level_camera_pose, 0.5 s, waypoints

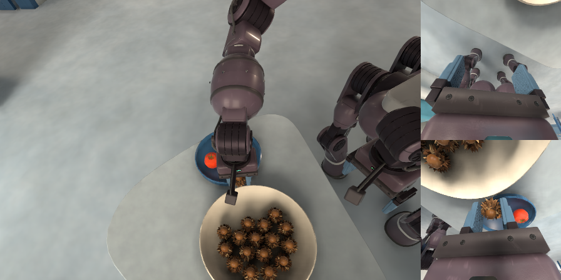R -12 610 337, 1 100 1, -100 1 -1, 35. L 264 529 253, 0 100 0, -46 0 89, 94. Camera 1113, -11 78 61, 99 15 0
R497652334501600501400501499035 L566632313500600500454500589094

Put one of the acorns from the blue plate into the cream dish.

R496663321501600500401501485030
